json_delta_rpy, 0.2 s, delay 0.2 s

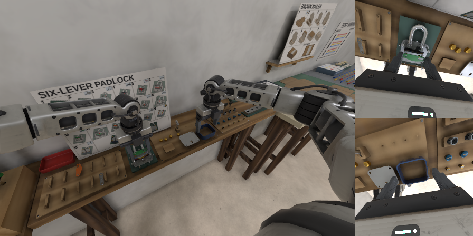R 476 -356 55, 0 0 -100, 6 -100 0, 91. L 470 -38 55, 0 0 -100, 6 -100 0, 55. Base. Camera 117 -36 487, 70 -32 -64, -42 -91 0

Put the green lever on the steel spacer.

{"left": {"position": {"x": 0.2, "y": 0.5, "z": -1.1}, "grip": 0.46}}
